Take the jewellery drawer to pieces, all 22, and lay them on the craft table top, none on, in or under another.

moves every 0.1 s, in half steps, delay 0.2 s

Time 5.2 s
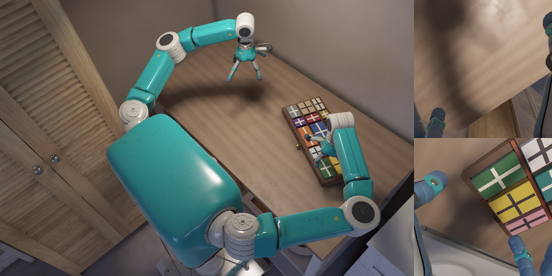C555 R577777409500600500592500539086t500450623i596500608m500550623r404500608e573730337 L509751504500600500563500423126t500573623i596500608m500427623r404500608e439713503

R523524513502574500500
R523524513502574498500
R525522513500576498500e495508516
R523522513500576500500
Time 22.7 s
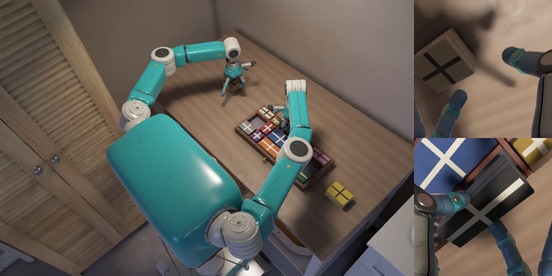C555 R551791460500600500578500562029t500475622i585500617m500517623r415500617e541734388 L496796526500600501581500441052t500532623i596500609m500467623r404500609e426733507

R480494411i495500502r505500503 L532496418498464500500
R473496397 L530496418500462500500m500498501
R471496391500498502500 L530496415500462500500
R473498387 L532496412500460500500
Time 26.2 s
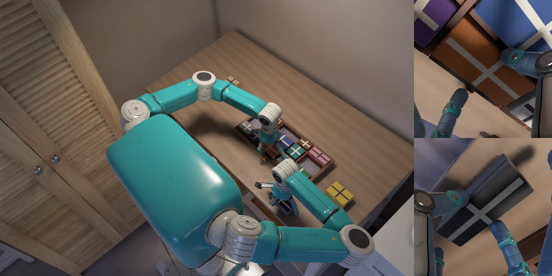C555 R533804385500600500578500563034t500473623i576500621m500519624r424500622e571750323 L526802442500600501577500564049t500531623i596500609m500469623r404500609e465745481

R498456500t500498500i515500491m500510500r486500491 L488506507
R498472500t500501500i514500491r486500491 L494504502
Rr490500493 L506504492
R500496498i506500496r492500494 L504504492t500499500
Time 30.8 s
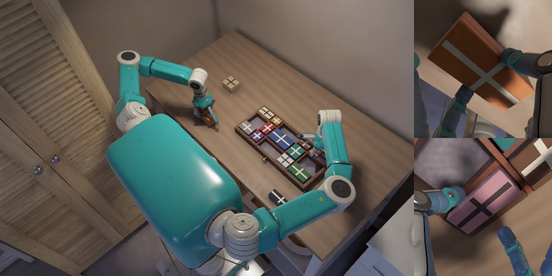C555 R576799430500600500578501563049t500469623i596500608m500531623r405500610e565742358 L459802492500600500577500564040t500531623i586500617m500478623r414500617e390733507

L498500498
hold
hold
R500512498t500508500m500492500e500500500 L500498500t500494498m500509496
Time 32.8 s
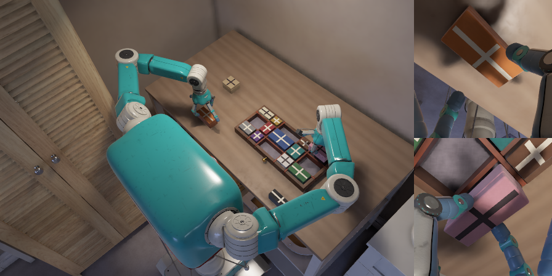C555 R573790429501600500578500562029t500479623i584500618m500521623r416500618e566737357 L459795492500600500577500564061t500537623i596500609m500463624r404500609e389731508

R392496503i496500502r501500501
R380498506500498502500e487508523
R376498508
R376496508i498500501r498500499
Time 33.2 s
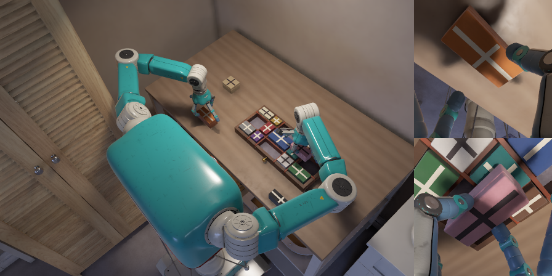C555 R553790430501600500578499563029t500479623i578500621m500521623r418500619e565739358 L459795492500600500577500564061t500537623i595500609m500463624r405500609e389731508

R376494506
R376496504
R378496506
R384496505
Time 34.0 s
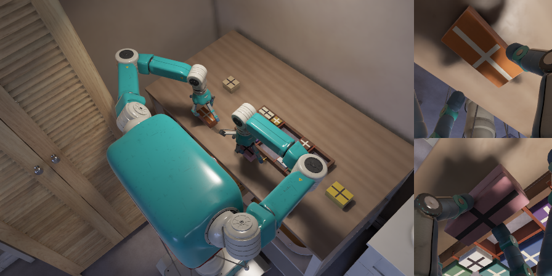C555 R501790434500600500578500563029t500479623i576500622m500521623r417500619e549744378 L459795492500600500577500564061t500537623i595500609m500463624r405500609e389731508

R468534501
R484550501
R494556500
R498546498e496518494
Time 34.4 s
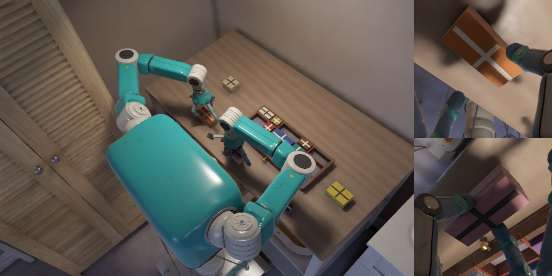C555 R491796434500600500577500564029t500479623i576500622m500521623r416500619e542747383 L459795492500600500577500564061t500537623i595500609m500463624r405500609e389731508

R500530498
R500512498
hold
hold
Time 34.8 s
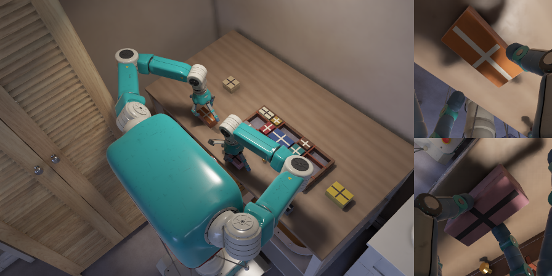C555 R491806434500600500577500564029t500479623i576500622m500521623r416500619e541751382 L459795492500600500577500564061t500537623i595500609m500463624r405500609e389731508

R500498500t500506497m500492497 L508496494
Rt500501500m500499500r499500500 L520496489
Rt500498500m500501500 L537498482
R500492498t500497500m500502500 L555498473
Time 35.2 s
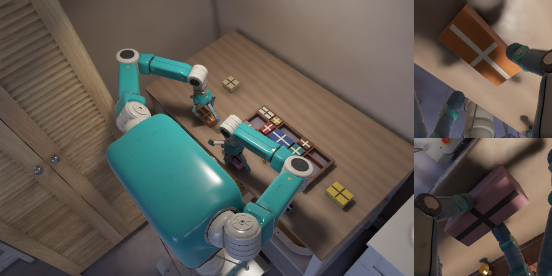C555 R491806434500600500577500564029t500479623i576500622m500522623r416500618e541752382 L461795491500600500577500564061t500537623i595500609m500463624r405500609e390731508

R500476498t500496500m500503500 L574496464e586526506
R502460498t500492500i506500497m500508500r496500498 L590496460e602526501
R506452494t500487500i512500493m500513500r492500495 L596496455500502500500
R509450486i514500491m500511500r492500494 L596496451
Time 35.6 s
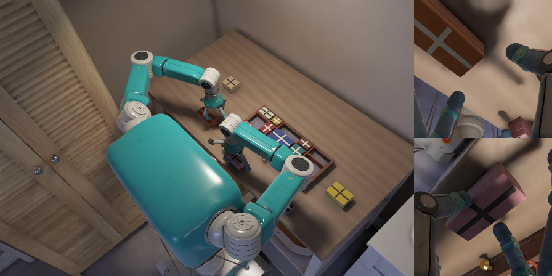C555 R491803434500600500577500564036t500475623i576500622m500525623r416500618e541751382 L475795485500600500577500564061t500537623i595500609m500463624r405500609e403736509

R521444473i513500491r495500496 L592496456
R530442461i510500493r494500495 L582498460
R532438458r495500496e541464476 L567498467
R528434465i504500497e539442480 L551498474
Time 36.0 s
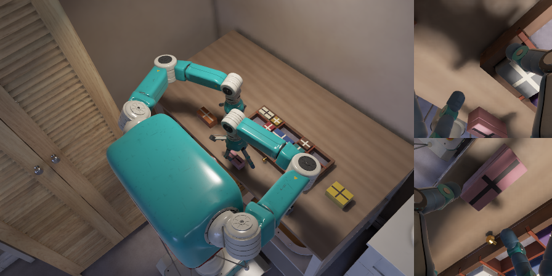C555 R495792430500600500577500564059t500464623i590500613m500536623r409500613e546746381 L495796475499600500578500563061t500537623i595500609m500463624r405500609e427742506

R519444475e527448487 L533510482
R509462484i501500499r499500499 L520522489
R504480492 L508518496
hold
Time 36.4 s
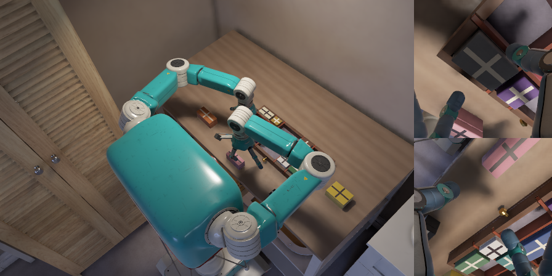C555 R500780423500600500577500564060t500463623i596500609m500536623r404500609e554736376 L505798470499600500578500563061t500537623i595500609m500463624r405500609e439744501

Ri501500499r499500499
hold
R500498498i502500498 L498498498t500495500m500505500
R506500498 L496512498t500487500m500513500
R514502495 L496524496
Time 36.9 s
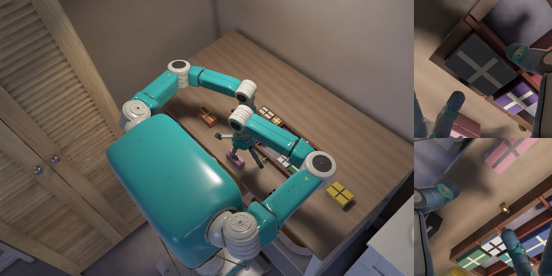C555 R501779423500600500577500564060t500463623i595500610m500536623r405500610e555735376 L506800470500600500578500563060t500537623i595500609m500463624r405500609e440745500

R528506493 L496518496t500487500m500513500
R542510490 L498506498t500497499m500503499
R557516487 Lt500494497i499500500m500508496r501500500
R569520485 L496500498t500490495i497500503m500515493r503500503
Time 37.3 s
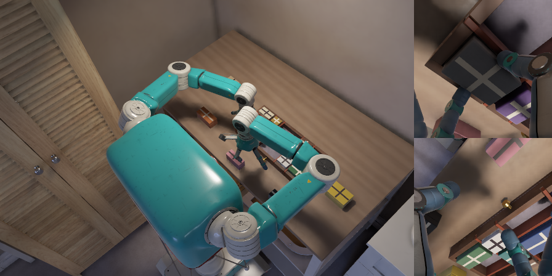C555 R505780422500600500577500564060t500463623i595500610m500536623r405500610e557736373 L506803470500600500578500563041t500527624i595500609m500472624r405500609e440747500

R575520482 Lt500488495i494500505m500518493r506500505
R573518483 Li494500505m500516494r506500505
R573518485 L498488498i494500504r506500504
R573518485500502500500 L498474498i495500503r505500503
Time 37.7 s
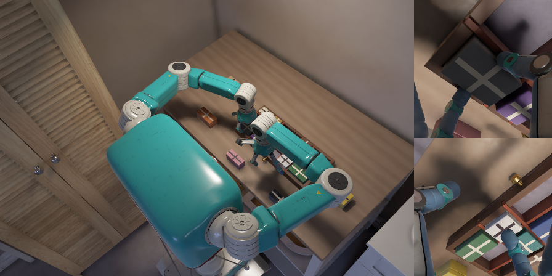C555 R521785418500600500577500564060t500463623i595500610m500536623r405500610e564738362 L506804470500600500578500563040t500526623i591500613m500473623r409500613e440747500

R571518485 L500452500i497500502r503500502
R571518483 L498440500i495500503r505500503
R567518485 L494444502i494500503r506500503
R561518485 L488456507
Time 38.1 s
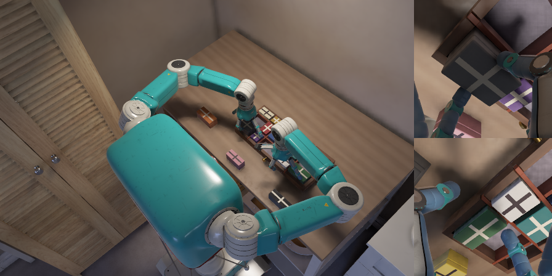C555 R537790415500600500578500563060t500463623i595500610m500536623r405500610e568739351 L506797470500600500578500563040t500526623i586500617m500473623r414500617e440745500

R549516488 L475472521i496500502r504500502
R540514490 L464484538t500488495i495500502r505500502
R526520495 L447492557
R516528497 L433496569
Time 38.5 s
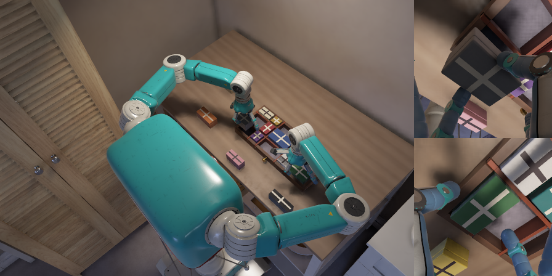C555 R550795412500600500578500563060t500463623i595500610m500536623r405500610e571740343 L502789473500600500578500563040t500526623i579500620m500473623r421500620e437740503

R504520498 L427498575
L424498578500498500500
L422496580
L422496580
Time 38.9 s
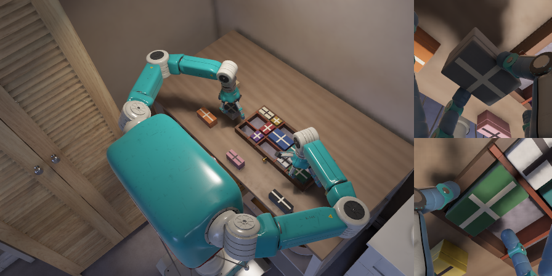C555 R553799411500600500578500563060t500463623i595500610m500536623r405500610e571743341 L488789489500600500578500563040t500526623i576500621m500473623r424500621e420737508

L425496576
L431498569
L441502557
L454506546
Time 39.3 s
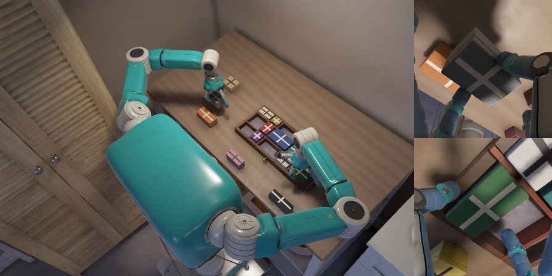C555 R553800411500600500578500563060t500463623i595500610m500536623r405500610e571743341 L471789507500600500577500564040t500526623i576500621m500473623r424500621e401732509

L469520531
L481536521
L490550508
L496556500
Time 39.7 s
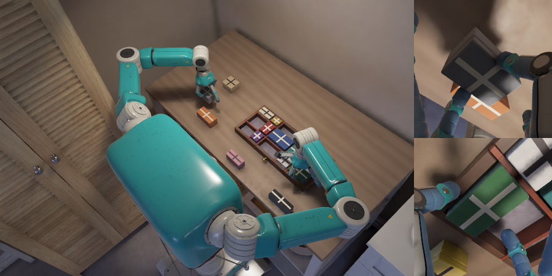C555 R553799411500600500578500563060t500463623i595500610m500536623r405500610e571743341 L463793516500600500577500564040t500526623i576500621m500473623r424500621e391730508

L500546498
L498530498
L498512498
hold
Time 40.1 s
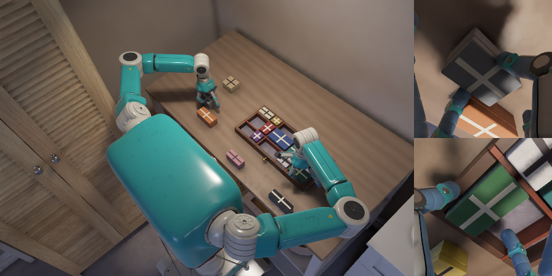C555 R553800411500600500578500563060t500463623i595500610m500536623r405500610e571743341 L462804517500600500577500564040t500526623i576500621m500473623r424500621e392735508

hold
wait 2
R500512502t500508500m500491500 L500498500t500494498m500508497
R500526504t500512500m500488500 Lt500499500m500501500
R500522502t500512500m500488500 Lt500502500m500499500
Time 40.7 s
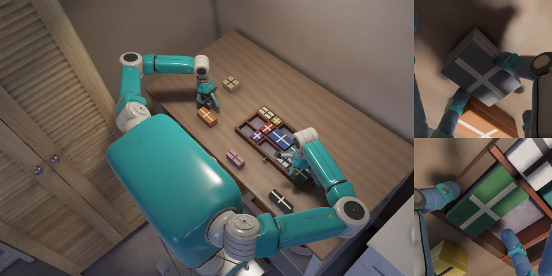C555 R553799411500600500578500563060t500463623i595500610m500536623r405500610e571743341 L462806516500600500577500564040t500526623i576500621m500473623r424500621e392736508

Rt500512500m500487500 L498494500t500503500m500498500
R498498500500502498500t500502499i501500499m500497499r499500499 L498478500t500504500m500497500
Rt500506497i499500500m500490496r501500500 L502460500t500507500i506500497m500494500r494500497
R500500500500500500500t500510494i497500503m500484492r503500503 L508450496i511500494r489500494
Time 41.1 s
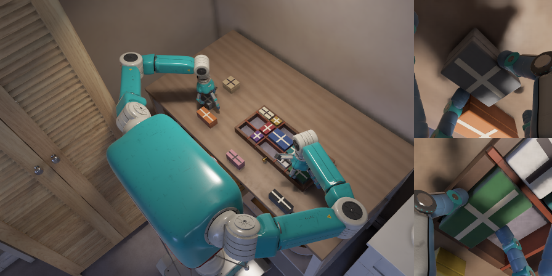C555 R553804412500600500578500563041t500473624i595500610m500527624r405500610e570745341 L462805517500600500577500564044t500528623i576500621m500471623r424500621e392736508

R500496500t500512495i495500504m500483492r505500504 L516452491i515500491r485500491
R498486498t500513495i495500504m500483493r505500504 L531470487i513500492r487500492
R498472498i495500504r505500504 L547488480i511500493r489500493
R500454500i495500503r505500504e508470500 L563496473
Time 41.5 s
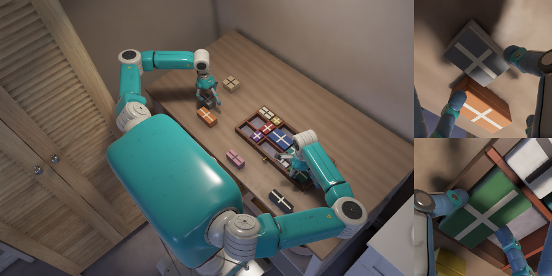C555 R553804412500600500578500563040t500473623i591500613m500526623r409500613e570745342 L464797516500600500577500564056t500535623i584500617m500465623r416500617e392732508

R500442498 L575496468i504500497r496500497e572516505
R502444494 L580498464
R505456486i496500503 L580496464i502500498r498500498
R513472469i494500503 L580496464500502500500
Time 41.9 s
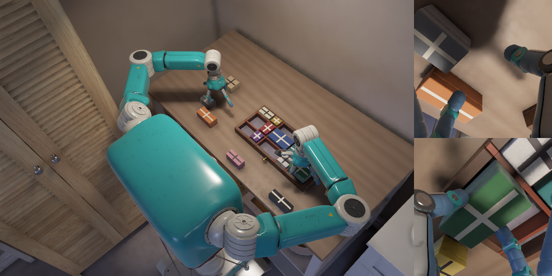C555 R553796412500600500578500563040t500473623i585500617m500526623r414500617e571740342 L477796510500600500577500564057t500535623i595500610m500465623r406500610e405736509

R524484451 L579494466
R535492428i499500500 L578494464
R544496412i498500501 L580494464
R550498404500498500500i496500502 L581496466
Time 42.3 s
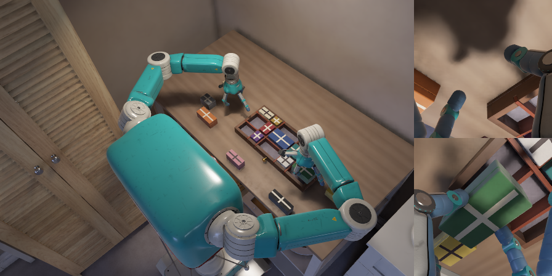C555 R557789405500600500578500562040t500473623i580500620m500526623r415500617e573736335 L495796503499600500578501563057t500535623i596500609m500465623r404500609e423739507

R550496404 L579496466
R546496408 L575498466
R542498414 L569498469
R537502426 L557498475
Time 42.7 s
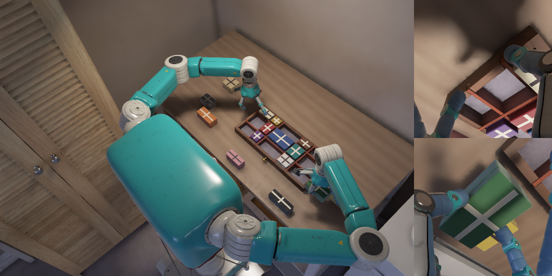C555 R567789385500600500577500563040t500473623i577500622m500526623r415500617e574733313 L513795495499600500578501563057t500535623i596500608m500465623r404500608e441740501

R529508443 L543500482
R518520459 L529512487
R511534475 L518522491502502498500
R505550488 L506516498
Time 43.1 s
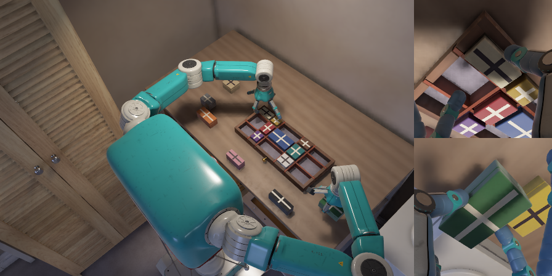C555 R575791369500600500577500563040t500473623i575500622m500526623r415500617e570729297 L526796489499600500578501563057t500535623i596500608m500465623r404500608e454740493

R502556496 L500504500
R498544500
R498530500e500512504
R498512498e500502500
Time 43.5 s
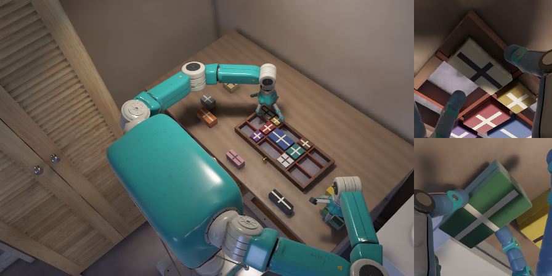C555 R577801365500600500577500563040t500473623i575500622m500526623r415500617e569733295 L529800489500600501578500562057t500535623i596500608m500465623r404500608e456741491

Re500500500
R498496498
hold
Rt500510497m500487496 L498498498t500496500m500504500
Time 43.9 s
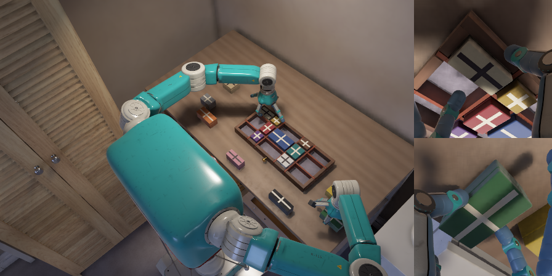C555 R577806365500600500577500563040t500473623i575500622m500526623r415500617e569734296 L529800488500600501578500562057t500535623i596500608m500465623r404500608e456741491

R498498500t500503499m500496499 L498512496500498500500t500488500m500512500
Rt500499500m500501500 L496524494m500512500
R500496498t500498500m500502500 L496518496t500488500m500512500
R500492498t500497500m500503500 L498506498t500488500m500513500
R498476498t500496500m500504500 Lt500488500m500513500
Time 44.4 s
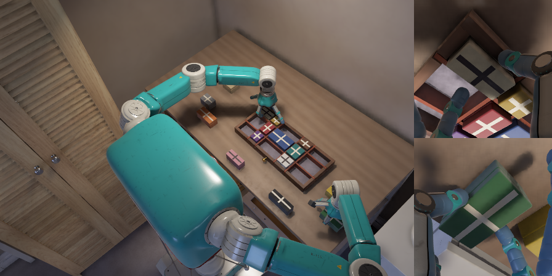C555 R577806366500600500577500563042t500472623i575500622m500527623r415500617e569735296 L528803488500600501578500563040t500526623i596500608m500473623r404500608e456743491

R498460500t500488500i510500495m500512500r495500496 Lt500498498i499500501m500506497r501500501
R496450508t500488500i514500492m500513500r494500496 Lt500494495i495500504m500513493r505500504
R493452516t500490500i515500491r494500495 Lt500490493m500518489
R485470531i512500491r493500494 Lt500489494i495500504m500516491r505500504
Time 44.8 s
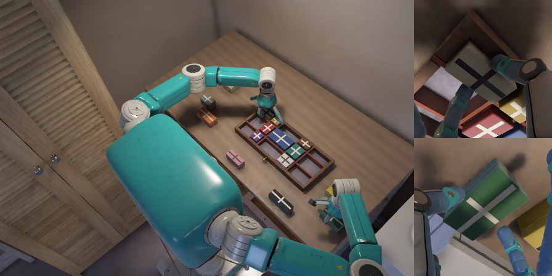C555 R577802365500600500577500563052t500467623i577500622m500532623r415500617e569733295 L528803488500600501578500563030t500521625i596500608m500477626r404500608e456743491

R478488549m500503500r494500495 L498492500t500487494i495500504m500517492r505500504
R471496565 L498482500i495500504r505500504
R466496578i504500496 L500470500i494500504r506500504
R462496582r499500499e512520584 L500454500i494500504r506500504
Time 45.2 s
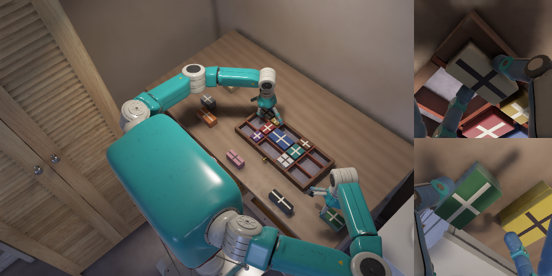C555 R574796372500600500577500563072t500457623i592500613m500542623r407500611e571732301 L528804488500600501578500563029t500521623i591500613m500479623r409500613e456744491

R462498582e508514586 L498442500i494500504r506500504
R462496582i505500496 L496446504i494500503r506500503
R462498582 L494458510i494500503r506500503
R464498582 L489472525
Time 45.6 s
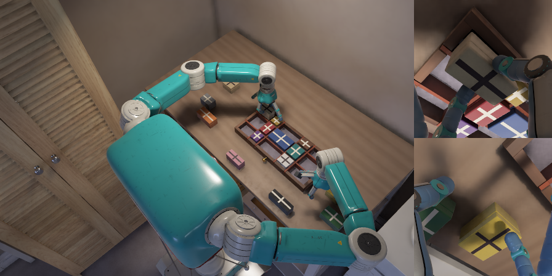C555 R567796390500600500577500563072t500457623i591500613m500543623r404500609e574737319 L528795488500600501578500563029t500521623i584500617m500479623r416500617e456739492

R462496584 L482484543i495500503r505500503
R460496584 L473494563
R460496584 L468498580
R462496582 L466498588
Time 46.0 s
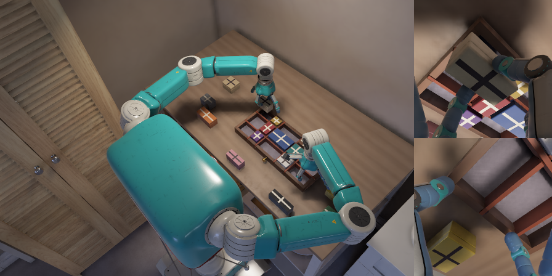C555 R559796409500600499578500563072t500457623i596500609m500543623r404500609e572740338 L526789494500600501578500563029t500521623i579500620m500479623r421500620e453736495

R462498580 L468498590500498500500
R462498580 L468498588
R462498580 L470496582
R464498576 L475500567
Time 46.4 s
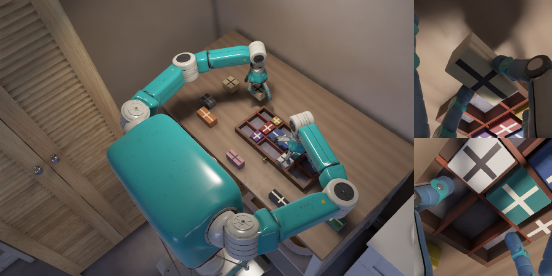C555 R551796428500600499578500563072t500457623i596500609m500543623r404500609e566741357 L519789513500600500577500564029t500521623i576500622m500479623r424500622e448735498

R467496570e451488568 L480506551
R475496557e456486554 L486522535
R478498545 L489536523
R485512531 L494550508
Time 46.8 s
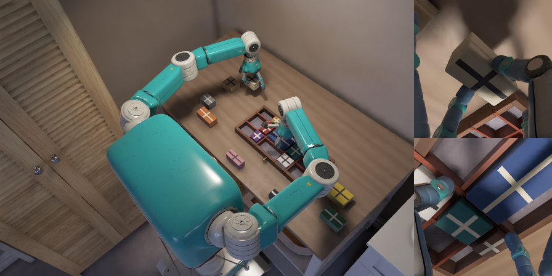C555 R543796445500600499577500563072t500457623i596500609m500543623r404500609e555740374 L514790528500600500577500564029t500521623i576500622m500479623r424500622e448734498

R491524518 L500556500
R494518506 L498546498
R498504500 L498530498
L498512498
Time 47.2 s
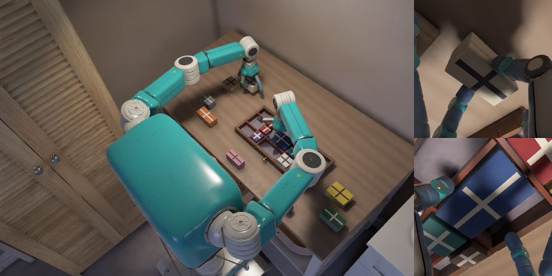C555 R540799453500600499577500563072t500457623i596500609m500543623r404500609e548740381 L513801531500600500577500564029t500521623i576500622m500479623r424500622e450738496

hold
hold
hold
R500512496500502500500t500508500m500492500 L498498498t500493498m500509497
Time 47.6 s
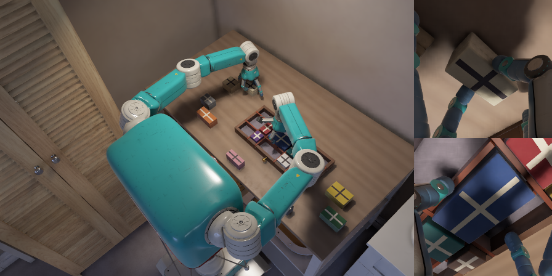C555 R540799453500600500577500563072t500457623i596500609m500543623r404500609e548741381 L513806531500600501577500564029t500521623i576500622m500479623r424500622e451741495

R502526494t500512500m500488500 Lt500499500m500501500
R502522496t500512500m500488500 Lt500502500m500499500
R500508498t500512500m500487500 L500492500t500503500m500498500
Rt500502499m500497499 L500476500t500504499m500497499
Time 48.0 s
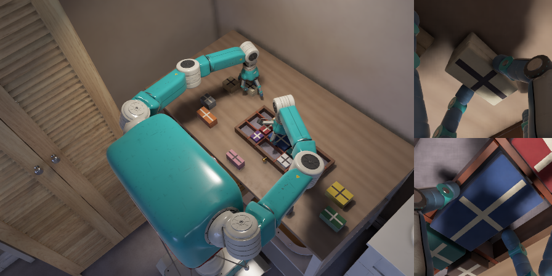C555 R540803452500600500578500563057t500465623i596500609m500536624r404500609e548742381 L513806531500600501577500564031t500522623i576500622m500478624r424500622e451741495

R500498500t500506498i499500501m500490497r503500502 L500460498t500508500i506500497m500492500r494500497
Rt500511496i496500504m500484494r505500504 L498452498t500510500i511500494m500489500r489500494
Rt500513496i493500506m500483494r505500504 L498454498i514500491m500491500r486500491
R498486498t500514496m500483495r505500504 L502468492500506500500i513500491r487500491
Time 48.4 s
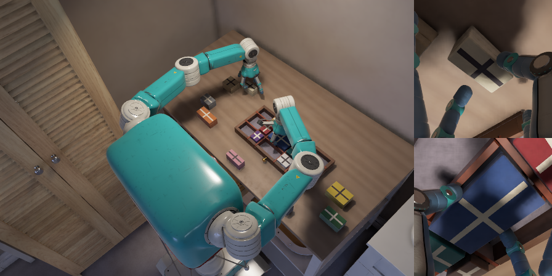C555 R540804452500600500578500563054t500466623i596500609m500533623r406500610e547743380 L513800531500600501577500564042t500528623i578500621m500473623r422500621e450739496

R498472498i494500504r505500504 L503488484500512500500i511500492r489500492
R500454500i495500504r506500504 L505498470500522500500i508500494r492500494
R500442498i496500503m500482494r506500504 L508498454500532500500
R504444494500496500500i494500504r506500504 L513496437500542500500i502500498r498500498
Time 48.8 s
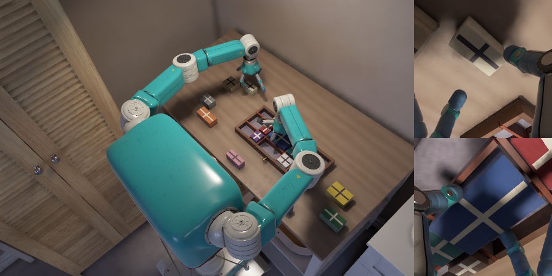C555 R540800452500600500578500563053t500467623i588500615m500533623r411500614e548742380 L514795529500600501581500559055t500534623i593500611m500466623r407500611e448736498

R512456489500492500500i497500502r506500503 L517496427500550500500
R527472479500484500500i499500501r506500503 L518498421500554500500
R544486464500474500500i499500500r506500503 L518498421498556500500i502500498r498500498
R566494447500460500500e548494448 L518498419498556500500
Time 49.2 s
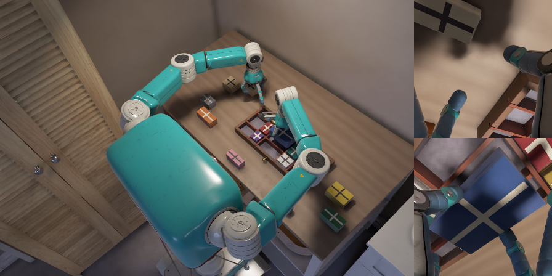C555 R542790451500600500575500566053t500467623i583500618m500533623r418500619e551737379 L517795515500600501596500528055t500534623i595500610m500466623r405500610e446736499

R581496436500450500500i500500499r504500502e553492435 L516496419500556500500
R587496430500446500500e551494428 L516496419500556500500
R589496426500444500500e545498426 L516496419500556500500
R593496426500444500500e539494426 L516496419500554500500e523510483
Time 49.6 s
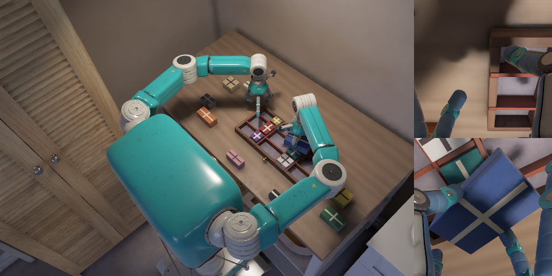C555 R558789439500600500550500586053t500467623i580500621m500533623r423500621e560735368 L521796497500600501599500485055t500534623i594500610m500466623r406500610e448737498

R593496426500442500500e533492432 L516498419500554500500
R593496428500442500500e527490437 L515498425498552500500
R593496428500444500500 L515494435500546500500
R595496427498444500500 L513496445500538500500
